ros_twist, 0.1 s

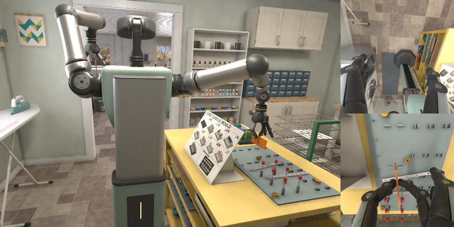R 31 -693 1015, -1 0 -100, 7 -100 0, 0, tips 0 -9 144, 23 78 145, 0 7 146, -23 86 142. L 512 229 1361, 0 0 -100, 0 -100 0, 126, tips 0 76 145, 23 -74 147, 0 -74 147, -23 -74 147. Base. Camera -915 51 1432, 94 -23 -26, -23 -97 3

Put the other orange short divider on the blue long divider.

right_twist: {linear: {x: -0.008, y: 0.001, z: 0.001}, angular: {x: 0.00, y: 0.00, z: 0.00}}
right_gripper: {position: 0.000}
right_thumb: {thumb_x: 0.000, thumb_y: 0.000, thumb_z: 0.000}
right_index: {index_x: 0.000, index_y: 0.000, index_z: 0.000}
right_middle: {middle_x: 0.000, middle_y: 0.000, middle_z: 0.000}
right_ring: {ring_x: 0.000, ring_y: 0.000, ring_z: 0.000}
left_twist: {linear: {x: -0.010, y: -0.001, z: 0.008}, angular: {x: 0.00, y: 0.00, z: 0.00}}
left_gripper: {position: 0.126}
left_thumb: {thumb_x: 0.000, thumb_y: 0.000, thumb_z: 0.000}
left_index: {index_x: 0.000, index_y: 0.000, index_z: 0.000}
left_middle: {middle_x: 0.000, middle_y: 0.000, middle_z: 0.000}
left_ring: {ring_x: 0.000, ring_y: 0.000, ring_z: 0.000}
cmd_vel: {linear: {x: 0.300, y: 0.004}, angular: {z: 0.01}}
